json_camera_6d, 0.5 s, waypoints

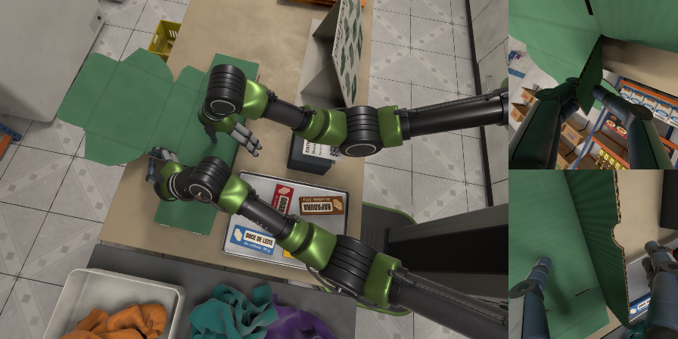R -59 -73 749, 27 46 85, 88 24 -41, 124, tips 0 -67 148, 12 74 147, -12 73 146. L -261 -28 698, -58 -48 66, -56 82 10, 0, tips 0 7 144, 12 -7 147, -12 -7 146. Base. Camera 727, 5 -34 -94
{"right": {"position": [-0.059, -0.073, 0.749], "rotation": [0.393, -0.855, 0.337, 0.880, 0.243, -0.408], "gripper": 0.124, "thumb": [0.000, -0.067, 0.148], "index": [0.012, 0.074, 0.147], "middle": [-0.012, 0.073, 0.146]}, "left": {"position": [-0.261, -0.028, 0.698], "rotation": [0.591, 0.312, 0.744, -0.563, 0.820, 0.103], "gripper": 0.000, "thumb": [0.000, 0.007, 0.144], "index": [0.012, -0.007, 0.147], "middle": [-0.012, -0.007, 0.146]}, "base": [0.000, 0.000, 0.000]}

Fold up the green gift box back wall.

{"right": {"position": [-0.054, -0.067, 0.765], "rotation": [0.400, -0.856, 0.328, 0.850, 0.213, -0.482], "gripper": 0.126, "thumb": [0.000, -0.076, 0.145], "index": [0.012, 0.074, 0.147], "middle": [-0.012, 0.074, 0.146]}, "left": {"position": [-0.252, -0.025, 0.692], "rotation": [0.554, 0.377, 0.742, -0.633, 0.770, 0.081], "gripper": 0.000, "thumb": [0.000, -0.020, 0.126], "index": [0.012, 0.017, 0.133], "middle": [-0.012, 0.016, 0.133]}, "base": [0.000, 0.000, 0.000]}
